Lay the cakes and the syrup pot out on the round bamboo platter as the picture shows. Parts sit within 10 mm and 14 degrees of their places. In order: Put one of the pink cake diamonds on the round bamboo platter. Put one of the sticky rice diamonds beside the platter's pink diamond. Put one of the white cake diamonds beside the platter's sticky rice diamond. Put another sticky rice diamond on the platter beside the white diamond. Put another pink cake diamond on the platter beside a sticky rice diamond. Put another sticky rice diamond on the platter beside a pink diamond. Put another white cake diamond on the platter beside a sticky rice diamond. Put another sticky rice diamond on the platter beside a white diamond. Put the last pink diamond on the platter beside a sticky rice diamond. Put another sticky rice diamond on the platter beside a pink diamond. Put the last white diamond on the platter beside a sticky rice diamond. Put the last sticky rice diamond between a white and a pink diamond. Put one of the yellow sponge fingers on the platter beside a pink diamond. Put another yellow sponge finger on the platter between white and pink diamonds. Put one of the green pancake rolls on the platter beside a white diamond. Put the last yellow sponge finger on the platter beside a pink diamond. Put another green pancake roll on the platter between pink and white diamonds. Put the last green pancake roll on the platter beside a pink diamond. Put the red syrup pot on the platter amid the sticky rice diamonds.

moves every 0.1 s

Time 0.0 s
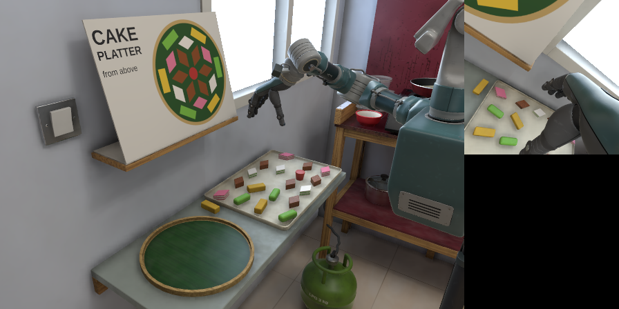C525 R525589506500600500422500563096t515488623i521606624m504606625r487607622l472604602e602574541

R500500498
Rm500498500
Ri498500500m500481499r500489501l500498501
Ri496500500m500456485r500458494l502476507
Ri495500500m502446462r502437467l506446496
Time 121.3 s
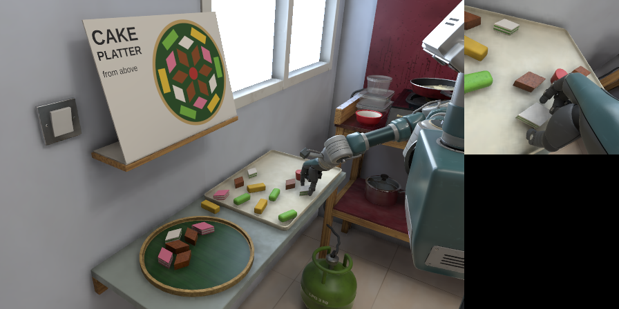C525 R566661525487599497476500597030t515515624i515578625m507544574r490540566l479539559e658587505

R500503500e497493503
hold
hold
hold
hold
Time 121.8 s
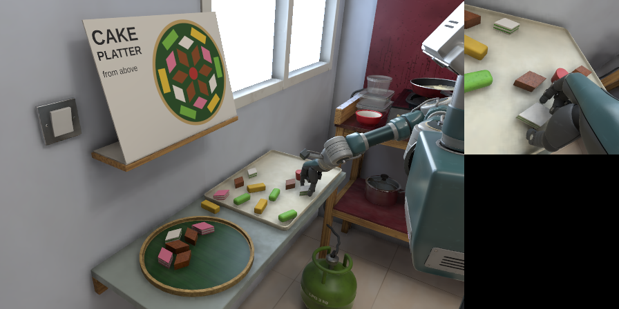C525 R566661526486599497476500597030t515515624i515578625m507544574r490540566l479539559e657585506

Rt500503500i500497500
Rt500509500i500492500
Rt500502500i500498500
Rt500506499i500494499m500500498r500500498l500500498
Rt500503500i500496500m500500501r500500501l501500500
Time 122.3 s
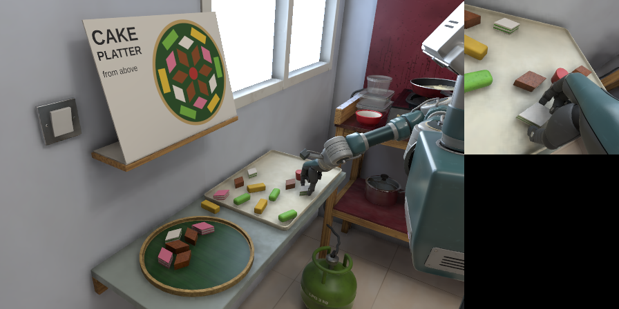C525 R566661526486599497476500597023t515520624i515573625m507544574r490540566l479539559e657585506

Rm500500501r500500501l500500501
Rt500499500i500501500
Rt500503499i500497499m500500499r500500499l500500499
Rt500506499i500494499m500500497r500500497l501500497
Rt500507499
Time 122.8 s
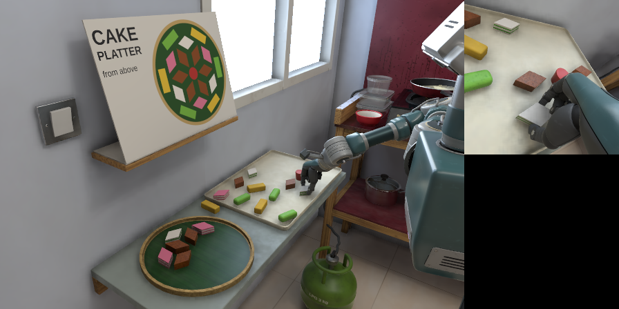C525 R566661526486599497476500597018t515523624i515570625m507544573r490540565l479539558e658585506

Ri501494499m500500497r500500497l501500497
Ri501494499m500500497r500500497
Ri501493499m500500497r500500497l500500498
Rm500500497r500500497l500500498
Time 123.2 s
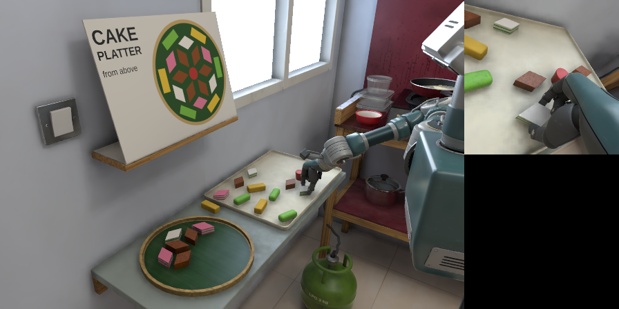C525 R566661526486599497476500597018t515524624i515569625m507544569r491540561l479539555e657585506

R501497499
R501493498m500500497r499501498l500501498
R500487498
R499483497
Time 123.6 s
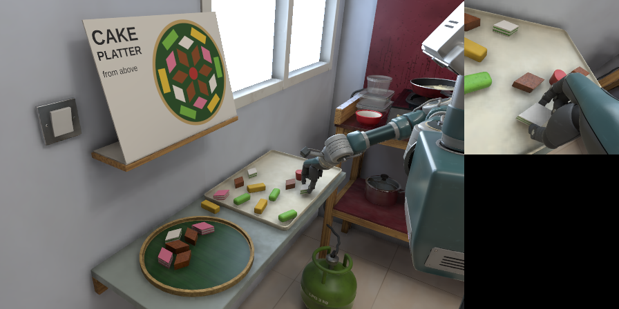C525 R566659526487599497476500597018t515524624i515569625m507544566r490540559l479540553e659585505

R497481495
R495483492t501507499m500501499r500502499l500501499
R489487486500501500500
R482490479500502500500
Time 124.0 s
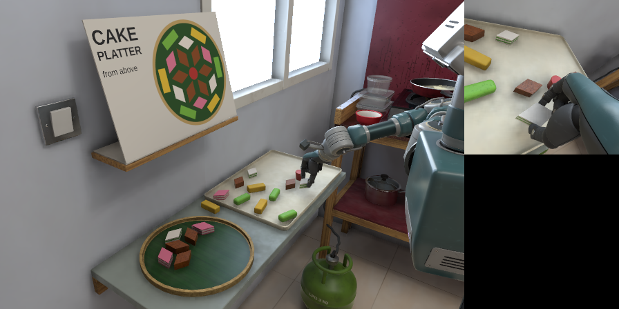C525 R564652522486599497477500597018t515524624i515569625m507545564r490542557l478541552e658585506

R476492474501504500500
R472494471500506500500
R470497467500507500500
R469499464500508499500e437489520
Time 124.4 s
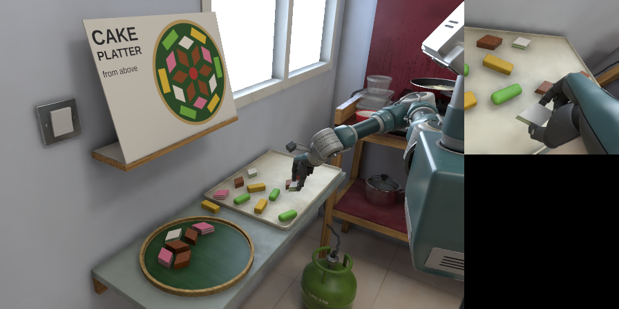C525 R553649510486599499485499599018t515524624i515569625m507545564r490542557l478541552e640583514

R468500462500509499500
R467499460500510500500
R467499459500510500500
R467498459500510500500
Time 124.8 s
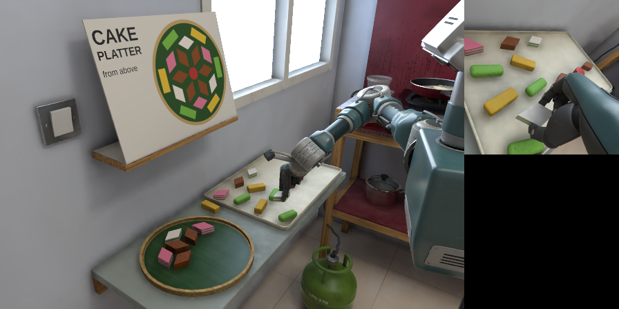C525 R540649496486599500497499600018t515524624i515569625m507545564r490542557l478541552e607580518

R465498460500511500500
R464498462500512500500
R465499462499512500500
R466500461499511500500
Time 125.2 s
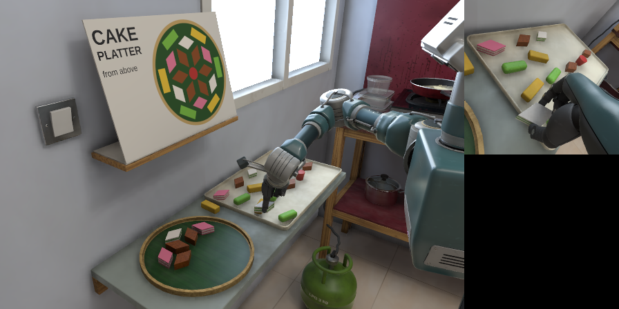C525 R523649477487599503517499599018t515524624i515569625m507545564r490542557l478541552e578582510

R467501462500511500500
R467503463500511500500
R465502462500511501500
R465501461500511501500
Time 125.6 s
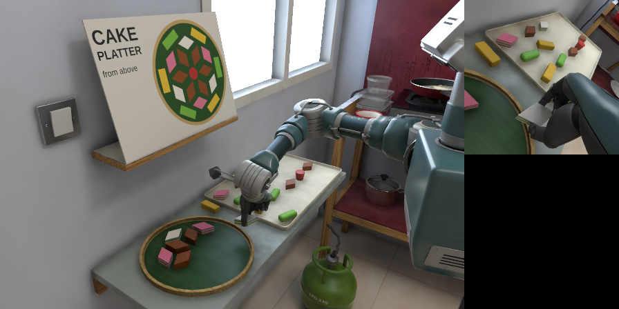C525 R509650461487599505533500594018t515524624i515569625m507545564r490542557l478541552e557586496

R466501460500511500500
R467501460500510500500
R466500459500509501500
R466498459500508501500
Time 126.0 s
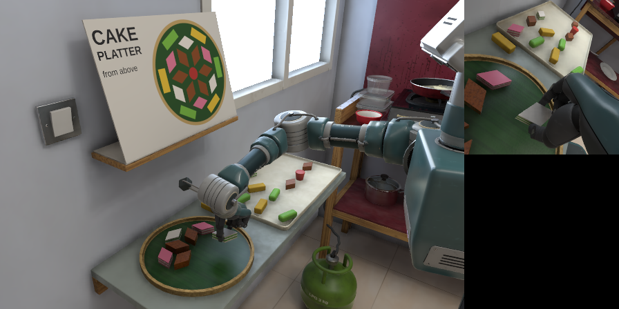C525 R494650443488599507547499588018t515524624i515569625m507545564r490542557l478541552e541589476

R467498461500507501500
R469499464500506501500
R474501468500504501500e479470448
R479504473500503501500
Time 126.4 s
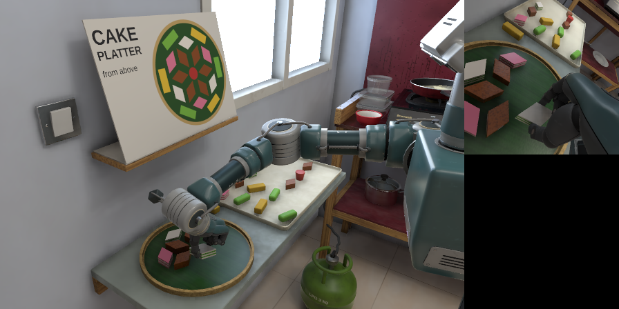C525 R482651429489599508555499584018t515524624i515569625m507545564r490542557l478541552e531584454

R483503481e493506469
R489508487e498525482
R494508494e499519489
R498507498e500512495
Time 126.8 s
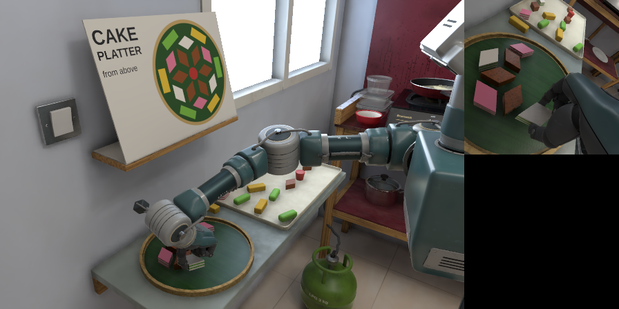C525 R475654421489599508557500582018t515524624i515569625m507545564r490542557l478541552e530589444

R501503499
R502501499500500500500
hold
hold
R500500500
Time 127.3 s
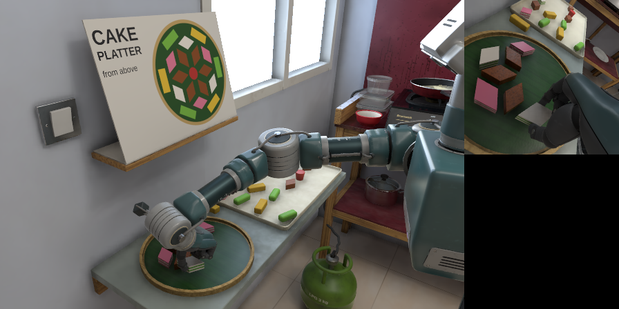C525 R475654421489599508556500583018t515524624i515569625m507545564r490542557l478541552e530590444

R500502501
R501504501500501500500
R501506501
R502508500
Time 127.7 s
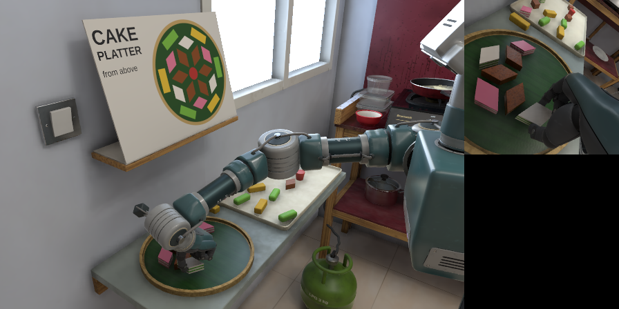C525 R475656422489599508557500582018t515524624i515569625m507545564r490542557l478541552e530591444

R502509500
R502509500
R501507499
R501504499
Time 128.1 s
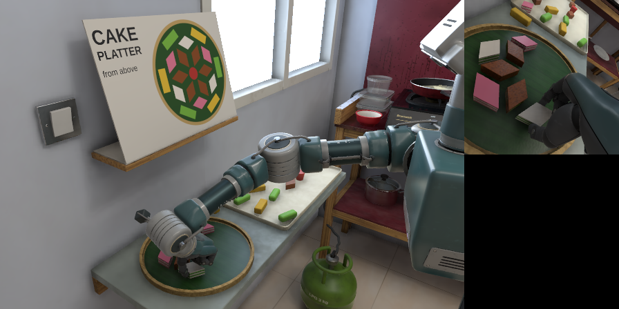C525 R476660422489599508557500582018t515524624i515569625m507545564r490542557l478541552e530593443

R501502500
hold
Rt500506499
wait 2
Rt500503499i500497499
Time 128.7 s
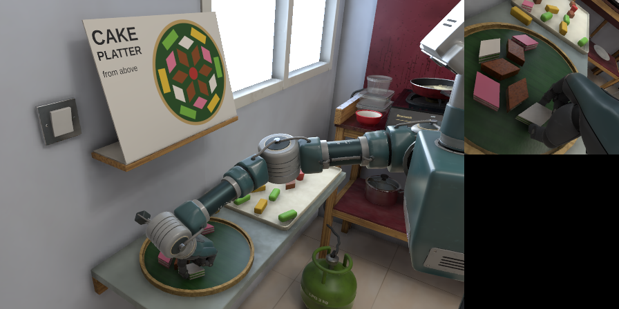C525 R476661422489599508557500582018t515524624i515569625m507545564r490542557l478541552e530593443

Rt501500500i500501500
Rt500499500
Rt500498500i500501500
Rt500498500i500502500
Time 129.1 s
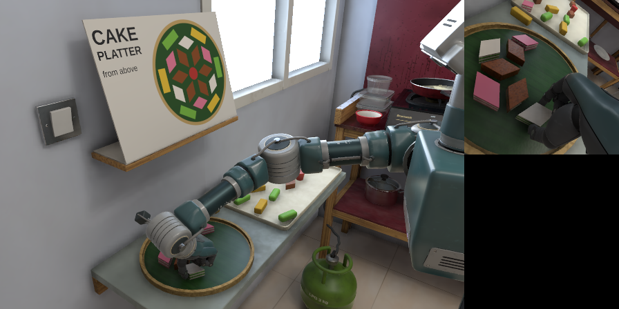C525 R476661422489599508557500582021t515522624i515571625m507545564r490542557l478541552e530593443

Rt500497500i500503500
Ri500503500m500500502r500499501l500499501
Rm500499505r500500502l501498503
Rm500500506r500497504l501498506
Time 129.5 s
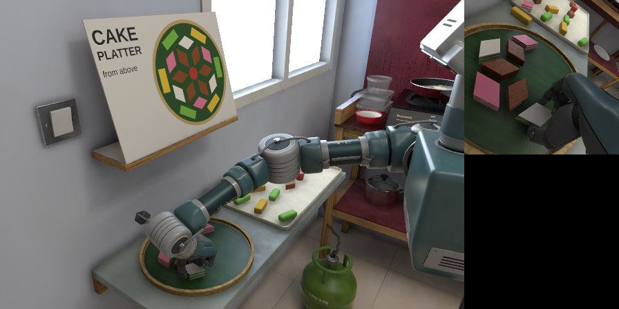C525 R476661422489599508557500582025t515520624i515574625m507544567r490542558l478540553e530593443

Rm500500506r500499506
Rm500499505
Rr500501503l500500502
Rr500500502
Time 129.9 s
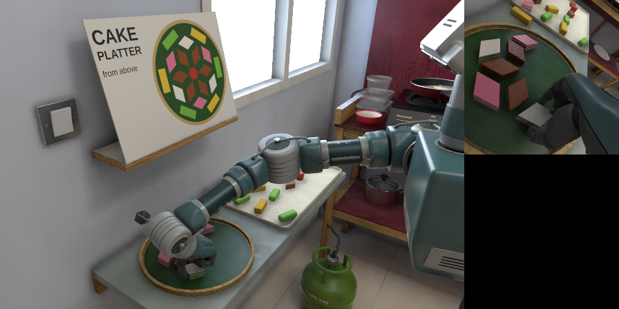C525 R476661422489599508557500582024t515519624i515574625m507543574r490541565l479539559e530593443

R501498499l500500501
R500495499
R500490499
R500484499
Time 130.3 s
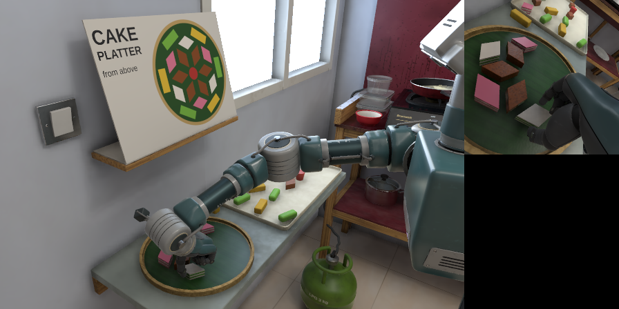C525 R475659422489599508557500582024t515519624i515574625m507543574r490540565l479539559e530592443

R502481501500501500500
R503483505
R506486511500499500500
R509488519500497500500
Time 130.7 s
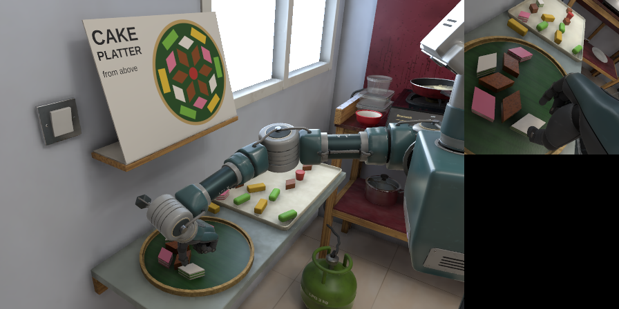C525 R477651425489599508557500582024t515519624i515574625m507543574r490540565l479539559e530588448

R511491527500494499500e507483531
R513495535500491499500e509475535
R516497541500489498500
R517498545500487498500e518481542
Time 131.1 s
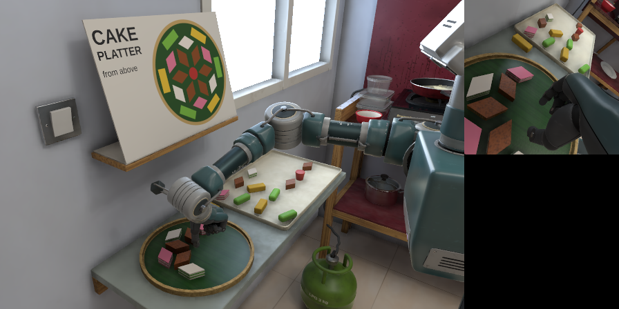C525 R482649441489599506544499590024t515519624i515574625m507543574r490540566l479539559e534580464

R518499546500485498500e521477540
R519498545500483498500e524475538
R520499544500483498500e527481538
R520500543500483498500
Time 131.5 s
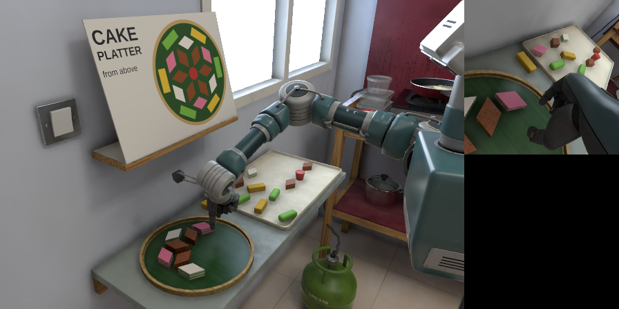C525 R490649461490599504521498598024t515519624i515574625m507543574r490540566l479539559e545570482

R518501543501483497500e532497537
R515501542501482497500e534500535
R513500542500482498500
R512499541500483498500
